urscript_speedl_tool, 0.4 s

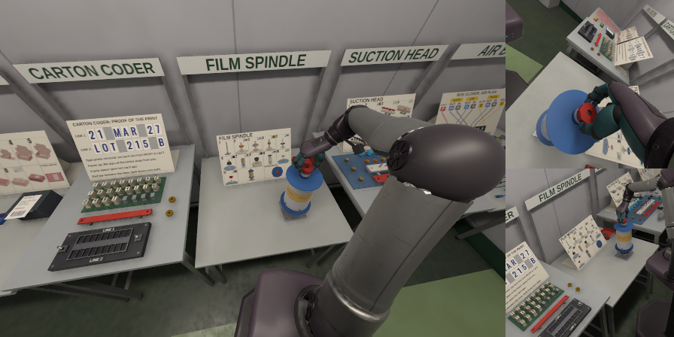R 212 490 441, 1 100 0, -100 1 -6, 37, tips 14 20 124, 24 72 125, 5 71 125, -10 40 61, -21 40 55. Base. Head 13 48. Camera 825, 0 74 67, 100 0 0

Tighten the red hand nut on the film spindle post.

speedl(in_tool([0.000, -0.001, 0.000, 0.01, 0.00, 2.04]), a=5)
rq_move(195)
set_thumb([-0.001, -0.019, 0.009])
set_index([0.001, 0.009, 0.002])
set_middle([0.000, 0.009, 0.004])
set_ring([0.000, 0.001, -0.007])
set_little([-0.002, 0.003, -0.007])
set_base([0.000, 0.000, 0.000])
set_head([0.00, 0.00])
